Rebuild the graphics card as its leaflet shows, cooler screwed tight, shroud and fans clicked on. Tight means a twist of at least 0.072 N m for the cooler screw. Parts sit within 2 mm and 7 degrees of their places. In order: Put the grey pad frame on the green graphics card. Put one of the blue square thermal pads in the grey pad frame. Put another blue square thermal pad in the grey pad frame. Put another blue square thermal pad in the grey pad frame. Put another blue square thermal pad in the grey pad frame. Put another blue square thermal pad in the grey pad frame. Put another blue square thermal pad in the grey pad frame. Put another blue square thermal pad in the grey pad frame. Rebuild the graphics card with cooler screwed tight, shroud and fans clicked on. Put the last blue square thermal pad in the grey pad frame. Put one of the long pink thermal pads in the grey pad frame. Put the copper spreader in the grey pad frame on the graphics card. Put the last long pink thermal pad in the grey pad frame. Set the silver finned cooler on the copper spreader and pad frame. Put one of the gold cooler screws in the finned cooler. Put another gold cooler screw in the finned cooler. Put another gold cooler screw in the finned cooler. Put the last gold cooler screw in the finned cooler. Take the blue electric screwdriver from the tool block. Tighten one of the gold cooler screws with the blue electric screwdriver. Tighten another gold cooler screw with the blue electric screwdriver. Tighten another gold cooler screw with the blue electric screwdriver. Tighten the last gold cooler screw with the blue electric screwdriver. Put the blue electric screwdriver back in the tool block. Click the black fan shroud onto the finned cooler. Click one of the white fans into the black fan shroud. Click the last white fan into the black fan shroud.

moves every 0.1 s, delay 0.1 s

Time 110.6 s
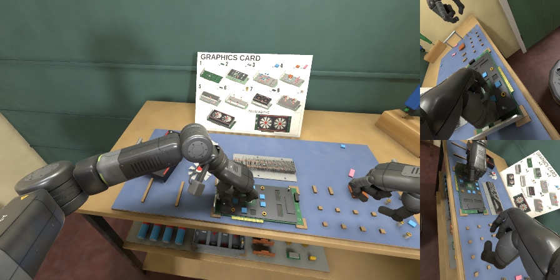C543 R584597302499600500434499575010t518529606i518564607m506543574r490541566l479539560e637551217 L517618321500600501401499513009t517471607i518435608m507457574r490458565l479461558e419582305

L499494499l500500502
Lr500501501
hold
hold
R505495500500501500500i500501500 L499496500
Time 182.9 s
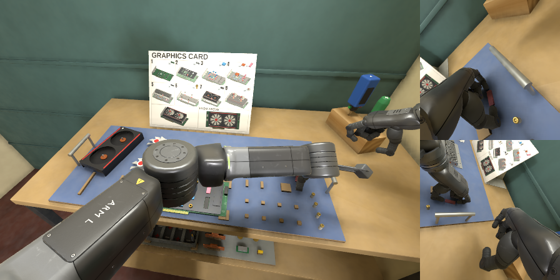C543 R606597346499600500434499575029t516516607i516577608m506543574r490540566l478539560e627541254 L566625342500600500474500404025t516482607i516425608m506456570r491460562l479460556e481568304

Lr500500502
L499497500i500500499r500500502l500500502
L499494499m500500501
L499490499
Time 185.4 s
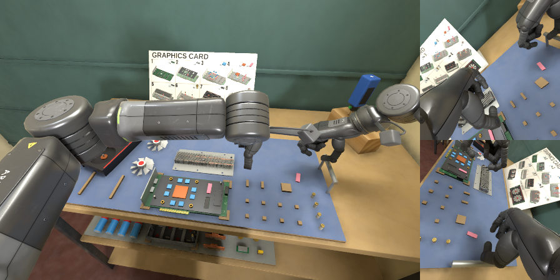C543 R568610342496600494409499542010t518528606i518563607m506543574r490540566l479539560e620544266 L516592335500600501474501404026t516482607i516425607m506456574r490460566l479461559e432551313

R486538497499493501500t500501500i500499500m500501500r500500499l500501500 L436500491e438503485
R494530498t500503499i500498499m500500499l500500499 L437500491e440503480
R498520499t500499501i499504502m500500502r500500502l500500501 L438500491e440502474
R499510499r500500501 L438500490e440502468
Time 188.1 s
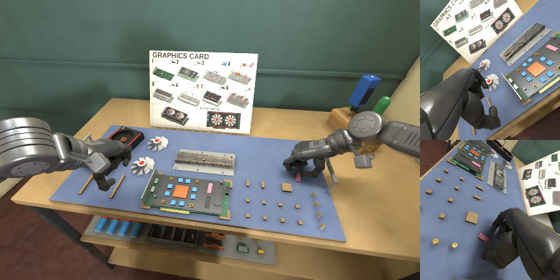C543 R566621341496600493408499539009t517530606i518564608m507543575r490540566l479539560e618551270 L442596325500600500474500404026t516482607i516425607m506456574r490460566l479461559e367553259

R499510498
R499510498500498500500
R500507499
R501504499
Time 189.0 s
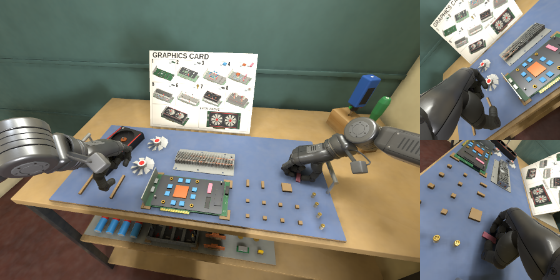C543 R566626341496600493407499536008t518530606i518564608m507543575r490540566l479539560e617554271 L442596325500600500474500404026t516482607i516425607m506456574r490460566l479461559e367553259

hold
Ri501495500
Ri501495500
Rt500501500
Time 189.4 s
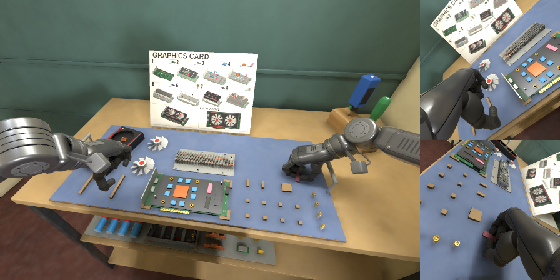C543 R566626341496600493407499536001t517534607i519558608m507543575r490540566l479539560e617554271 L442596325500600500474500404026t516482607i516425607m506456574r490460566l479461559e367553259

Rt500499499i500499499m500500499
Rt500502498i500498498m500500497r500500498l500500498
Rt501503497i501496497r500500497l501500497
Rm500500497
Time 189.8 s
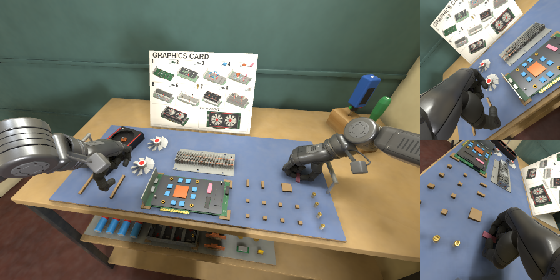C543 R566626341497600493407499536001t518534605i519558607m507543572r490540564l479539558e617554271 L442596325500600500474500404026t516482607i516425607m506456574r490460566l479461559e367553259

Rt501505498i501495498m500500497r500500497l501501497
R500497499t500504499m500500497r500500497
R500495499m500500497l500500498
R500492500t500505498m500500497r500500497l500500498
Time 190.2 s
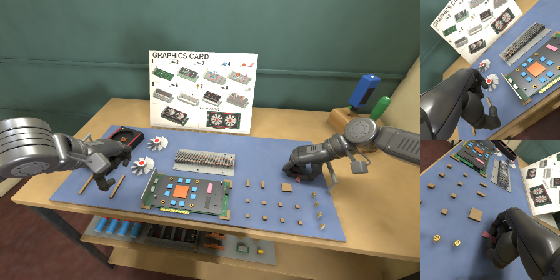C543 R566625341496600493407499536001t518534606i519557607m507543568r490540561l479540555e618554271 L442596325500600500474500404026t516482607i516425607m506456574r490460566l479461559e367553259

R500491500i500495498m500500497l500500498
R500493499
R501496499m500500497r500501498l500501498
hold
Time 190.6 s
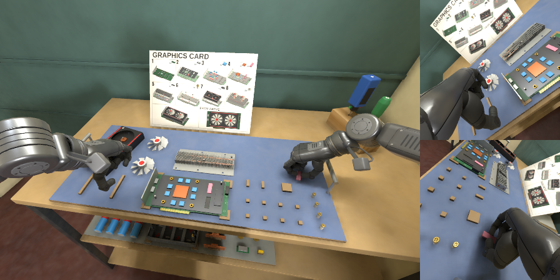C543 R566623341496600493407499536001t518534606i518557608m507543565r490540558l479540552e618553270 L442596325500600500474500404026t516482607i516425607m506456574r490460566l479461559e367553259

hold
Ri501494497m500501499r499501499l500501499
R499496499
R499490498
R492485496m500501499r500501499e500489500
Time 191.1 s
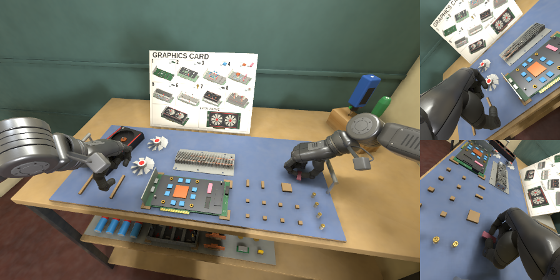C543 R566621341496600493407499536001t518534606i518557608m507544563r490541557l478541551e618552270 L442596325500600500474500404026t516482607i516425607m506456574r490460566l479461559e367553259

R481483493500498500500e498488502
R466486489500497500500e495488505
R454493485500496500500e491490509
R446498483500496500500e487491513
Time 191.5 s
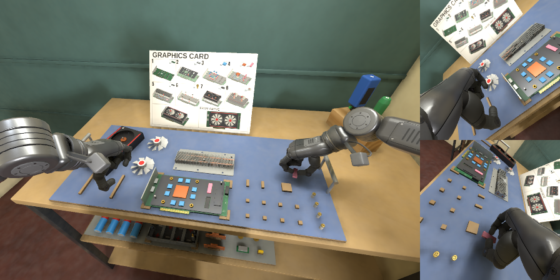C543 R554617337497600493406499533002t518534606i518557608m507545562r490542556l478542551e616547272 L442596325500600500474500404026t516482607i516425607m506456574r490460566l479461559e367553259

R443498482500496500500e484492516
R442499481500496500500e481492518
R443499481500496500500e478492519
R443499481501496501500e473489521
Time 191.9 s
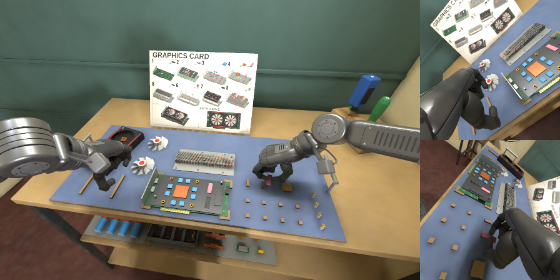C543 R532617330498600493404500528002t518534606i518557608m507545562r490542556l478542551e609544279 L442596325500600500474500404026t516482607i516425607m506456574r490460566l479461559e368553259

R443500480500495501500
R442500480500495501500
R442499481500496500500e461488522
R447500482501496500500
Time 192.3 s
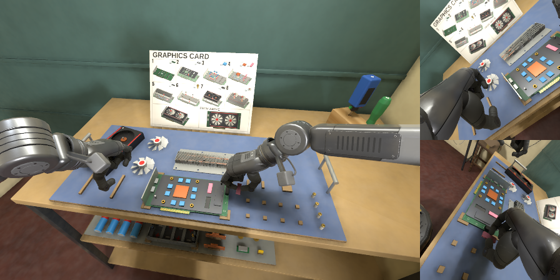C543 R512617324498600493403499522002t518534606i518557608m507545562r490542556l478542551e596540287 L442596325500600500474500404026t516482607i516425607m506456574r490460566l479461559e368553259

R457502485
R471506490500498501500
R486509495
R496509498
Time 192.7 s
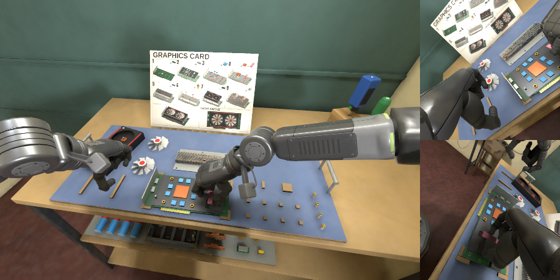C543 R496620319498600493402499519002t518534606i518557608m507545562r490542556l478542551e586539292 L442597325500600500474500404026t516482607i516425607m506456574r490460566l479461559e368553259

R500505499
hold
hold
hold
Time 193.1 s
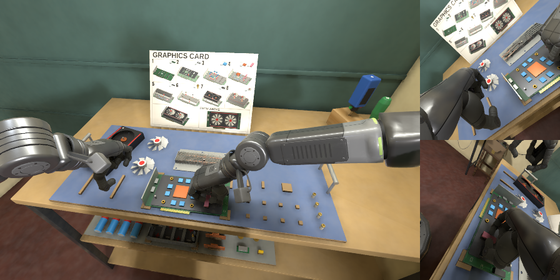C543 R495621319498600493402499519002t518534606i518557608m507545562r490542556l478542551e585540292 L442596325500600500474500404026t516482607i516425607m506456574r490460566l479461559e368553259

R502502499500497500500
R503504500500495500500
R502505500500496500500
R501503500501498500500
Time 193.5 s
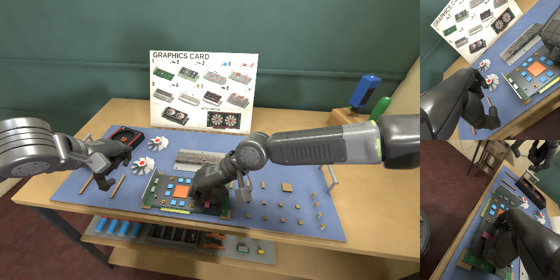C543 R496622319498600493401499514002t518534606i518557608m507545562r490542556l478542551e586543293 L442597325500600500474500404026t516482607i516425607m506456574r490460566l479461559e368553259

hold
hold
R501499499500501500500
R501499499500502500500
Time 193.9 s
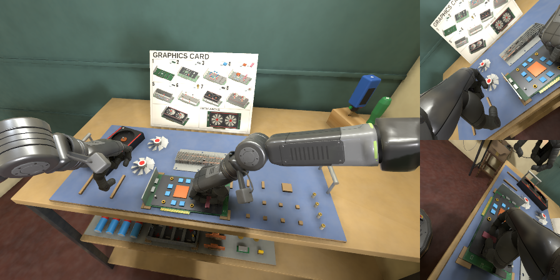C543 R496623319498600493401499514002t518534606i518557608m507545562r490542556l478542551e586543293 L442596325500600500474500404026t516482607i516425607m506456574r490460566l479461559e368553259

hold
hold
R501499499
hold
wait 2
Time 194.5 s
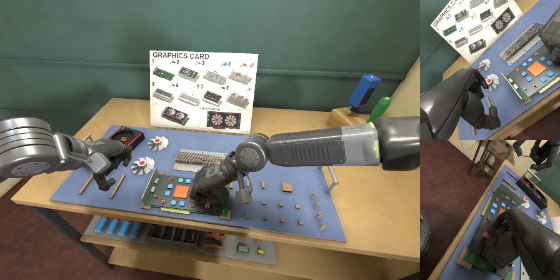C543 R496623319498600493401499515002t518534606i518557608m507545562r490542556l478542551e586543293 L442597325500600500474500404026t516482607i516425607m506456574r490460566l479461559e368553259

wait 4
Rt500502499i500497498
Rt499500500i500499500
Rt500499500i500501500
R499499499t500498500
R500499499i500501500
R502499499
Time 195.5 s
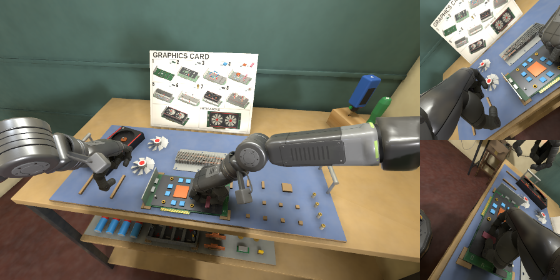C543 R496623319498600493401499515004t517533606i518558608m507545562r490542556l478542551e585543293 L442597325500600500474500404026t516482607i516425607m506456574r490460566l479461559e368553259

R504498499
R502498499
R500497499t500495502i499504500
R500494499e498494500
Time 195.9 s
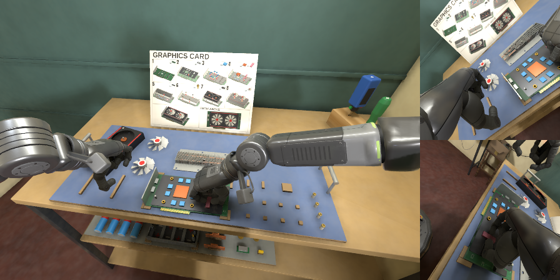C543 R496623319498600493401499515005t518532606i518559608m507545562r490542556l478542551e586543292 L442596325500600500474500404026t516482607i516425607m506456574r490460566l479461559e368553259

R500489499t500496500
R500484499t500501499i500502500m500499505r500500503l500499501
R500485499m500498507r500499504l501498505
Rm500499508r500498507l500499504
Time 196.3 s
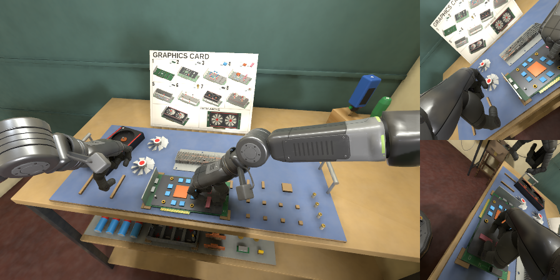C543 R496618319498600493401499515008t518530606i518563608m507543568r490541559l479540554e586539292 L442596325500600500474500404026t516482607i516425607m506456574r490460566l479461559e368553259

Rm500500506l500499503
Rm500500505r500499504l500500502
hold
Ri500499499r500500503l501499504
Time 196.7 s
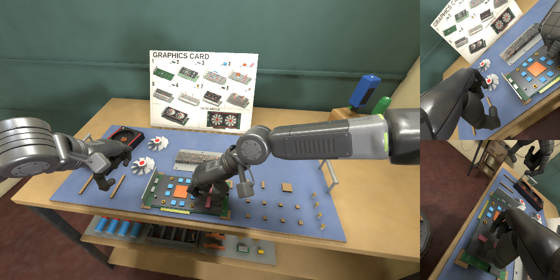C543 R496618319498600493401499515008t518530606i518563608m507543574r490540564l478540557e586539292 L442596325500600500474500404026t516482607i516425607m506456574r490460566l479461559e368553259

R501501499502500500500t500502499i500497498r500500501l501500502
R501504499504500500500t500501500i500499500r500500501l500500502
R500507499505499500500t500502500i500498500
R500507499505499499500t500500501i500501501l500500501
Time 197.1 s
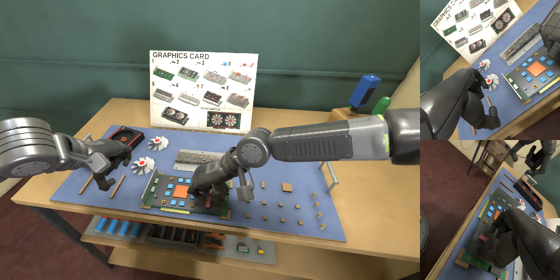C543 R496620319499600498401499515006t518532606i518562608m507543574r490540566l478539559e586539292 L442596325500600500474500404026t516482607i516425607m506456574r490460566l479461559e368553259

R500505499
R500501499501500500500
hold
hold
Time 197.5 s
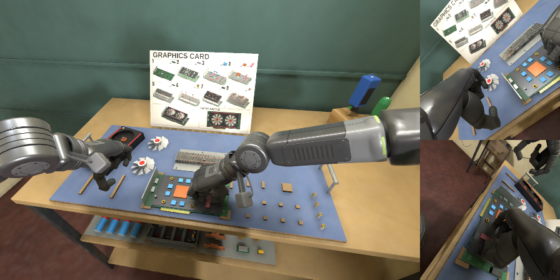C543 R496621319499600499401499514006t518532607i518562608m507543574r490540566l479539560e585538292 L442596325500600500474500404026t516482607i516425607m506456574r490460566l479461559e368553259

R501501499
R501504499
R501505499
R500503499
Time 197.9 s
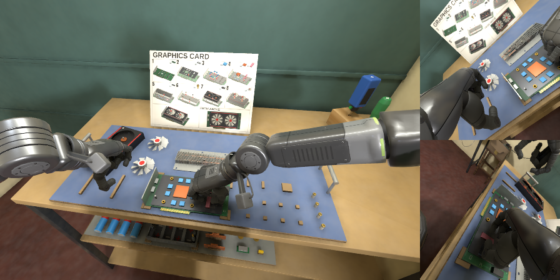C543 R496622319499600499401499514006t518532607i518562608m507543574r490540566l479539560e585539292 L442596325500600500474500404026t516482607i516425607m506456574r490460566l479461559e368553259

R499501500
R498500500
R498499500
hold
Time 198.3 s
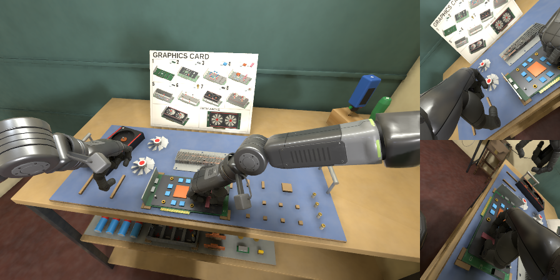C543 R495623319499600499401499514007t518531607i518562608m507543574r490540566l479539560e584540293 L442596325500600500474500404026t516482607i516425607m506456574r490460566l479461559e368553259

R500499499
hold
R501497499
R502493499e500494499
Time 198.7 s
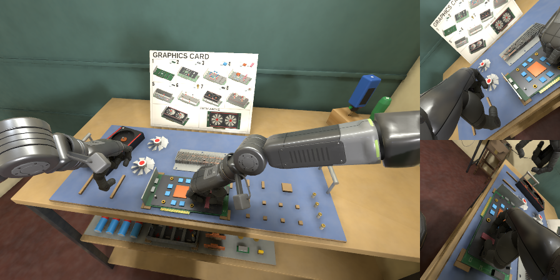C543 R495622319499600499401499514007t518531607i518563608m507543574r490540566l479539560e584540293 L442596325500600500474500404026t516482607i516425607m506456574r490460566l479461559e368553259

R501486499e500490498
R500482500
R499486499
R500494499
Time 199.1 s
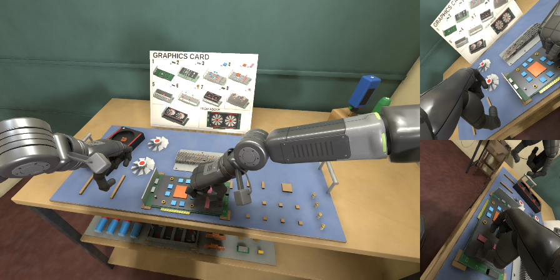C543 R495618320499600500401499514007t518531607i518563608m507543574r490540566l479539560e585536292 L442597326500600500474500404026t516482607i516425607m506456574r490460566l479461559e368553259

hold
hold
Lt500500501i500499503m500500501
Lt501504508i500493511m499499512r499500503l500501501
Lt501514515i501481516m498489532r499499525l502503513
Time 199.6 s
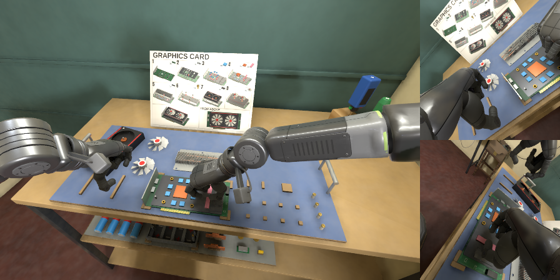C543 R495618320499600499401499514007t518531607i518563608m507543574r490540566l479539560e585536292 L442597326500600500474500404026t516482608i516424609m506456575r490460566l479461560e368553259

Lt499524515i503476513m498459546r496473551l499491538
Lt498524508i504482506m498446538r496442550l494460547
Lt501516502i504492502m500455518r498441529l491434528
Lt500507500i502496500m500476502r501465507
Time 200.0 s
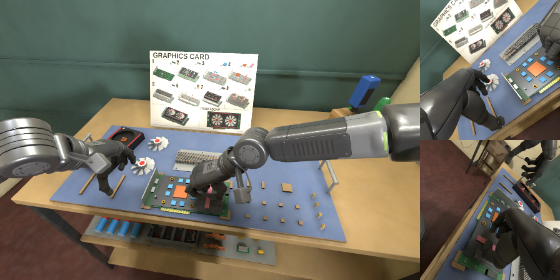C543 R495618320499600499401499514007t518531607i518563608m507543574r490540566l479539560e585536292 L442597326500600500474500404087t515507624i519398625m504412625r486422622l475440607e368553259

Lt499503499i501497499m500487499r501485498l499476496
Lr500491498l501492496
Ll501496498
Lt500501500m500499500l500495497
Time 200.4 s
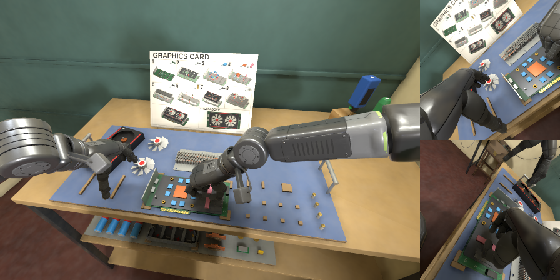C543 R495618320499600499401499514007t518531607i518563608m507543574r490540566l479539560e584536292 L442597326500600500474500404096t515512623i521395624m504394625r487395622l472400605e368553259

hold
hold
R501496499
R501493499 Lt500499500i500502501m500501500r500502500
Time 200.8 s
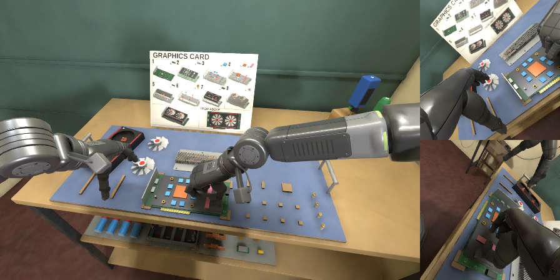C543 R495617320499600499401499514007t518531607i518563608m507543574r490540566l479539560e585536292 L442597326500600500474500404096t515512623i521394624m504394625r487393621l472396602e368553259

R502485499500501500500 L504495501t500494501i500511501m500506500r500507500l500504503
R504477499500502500500 L510491504t500489501i500516501m500512500r500512500l500509505
R511467500500506500500e509474489 L520490511500499500500t500485501m500512500r500513500
R521460501500512500500 L530494519500498500500t500486500i500509500m500512500r500513500l500506503
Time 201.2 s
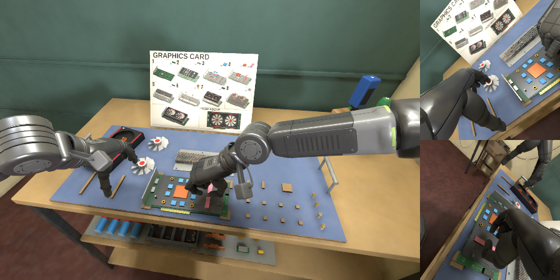C543 R496609320499600499402499518007t518531607i518563608m507543574r490540566l479539560e587531290 L445595328500600500474500403079t515502624i521409625m504404625r487405621l472403606e370553264

R533459502500516500500 L540497525500497500500t500494500m500510500r500506500l501508503
R544466502500518500500 L548499529500497500500t500495500m500505500r500505500l501504502e536501557
R554476502500519500500e533473465 L552499531500497500500t500497500i501500500m500499500l500505502e543499557
R558485502500519500500e533479464 L553498532501497501500t500492500i500502500m500499500l500503501
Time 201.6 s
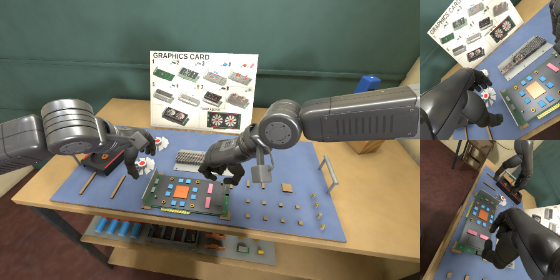C543 R509597321499600500407499538007t518531607i518563608m507543574r490540566l479539560e598517278 L460594337500600499477499403065t515494624i521414626m504413625r487413621l473409608e383554286

R559491503500519500500e536494466 L553499532501496500500t500499500i500501500m500502500
R560496504500519500500e540510468 L553501532501496500500t500497500i500502500
R558500504499518500500e542524470 L551509531501497500500t500502500i500499500
R553499504500516499500e539531472 L548517530501497500500i500499500m500501500
